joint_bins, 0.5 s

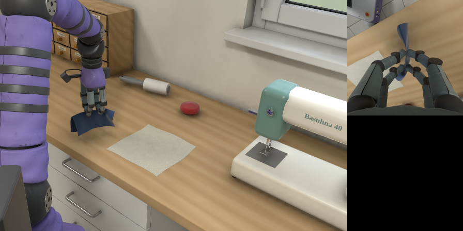R joints 5 19 -10 102 4 59 -40, 507 -109 90, 0 0 -100, 92 38 0, 0, tips 18 -5 148, 18 11 148, -18 7 148, -18 -8 148. Torso joints 471. Camera -502 -192 645, 86 -14 -49, -13 -99 7

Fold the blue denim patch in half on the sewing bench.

128 128 128 128 128 128 128 0 128 128 128 128 128 128 128 128 128 128 128 128 128
